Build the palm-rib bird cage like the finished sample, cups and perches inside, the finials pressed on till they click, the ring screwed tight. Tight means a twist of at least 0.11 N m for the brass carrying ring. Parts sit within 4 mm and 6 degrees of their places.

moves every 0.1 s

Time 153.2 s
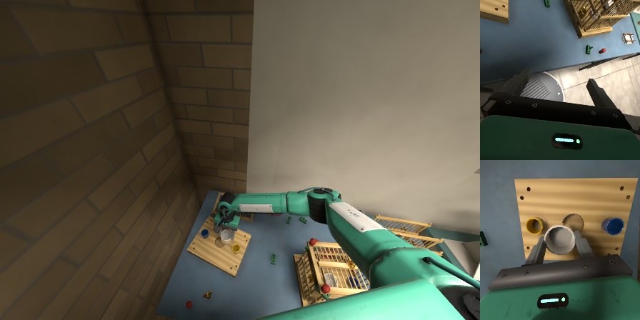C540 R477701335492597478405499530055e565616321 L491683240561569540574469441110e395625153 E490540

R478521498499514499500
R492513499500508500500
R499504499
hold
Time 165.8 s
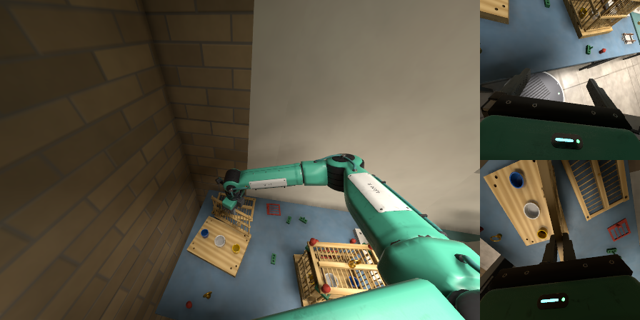C540 R489670350500600500550500587011e577588333 L491683240561569540574469441110e395625152 E490540

R485502499500490500500
R497499499500497500500
hold
R501499499
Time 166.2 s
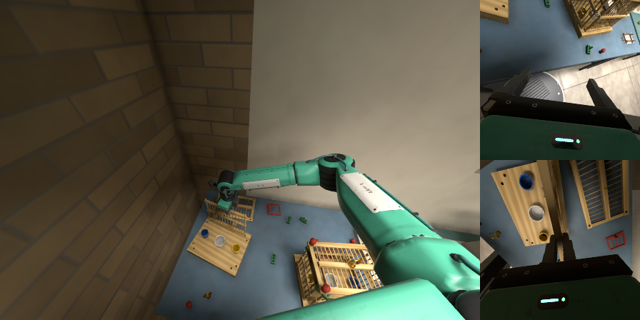C540 R485671350500600500542500591011e572588333 L491683240561569540574469441110e395625153 E490540

hold
hold
R501499500
R502500500
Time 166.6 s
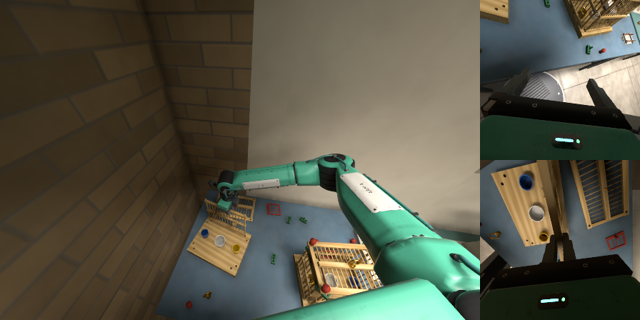C540 R485671350500600500542500591011e572588333 L491683240561569540574469441110e395625153 E490540

hold
hold
hold
R502500500
R503501500500500501500
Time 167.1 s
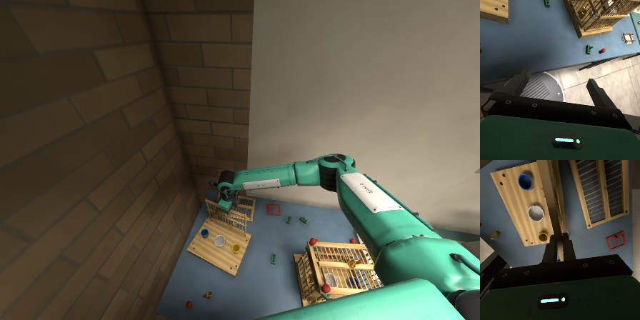C540 R485671351500600500542500591011e572588333 L491683240561569540574469441110e395625153 E490540

R502504500
R501507499
R501508499
R500507499
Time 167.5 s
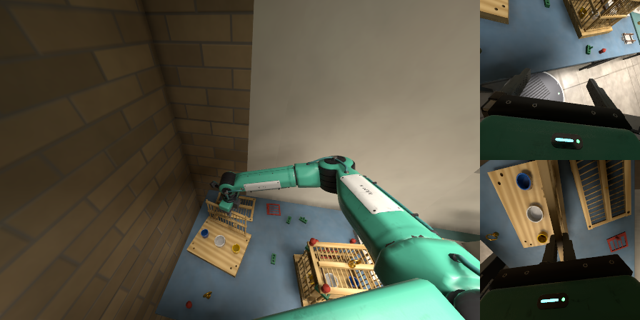C540 R486674351499600500542501591012e573590333 L491683240561569540574469441110e395625153 E490540

R501504499
hold
hold
R501504499
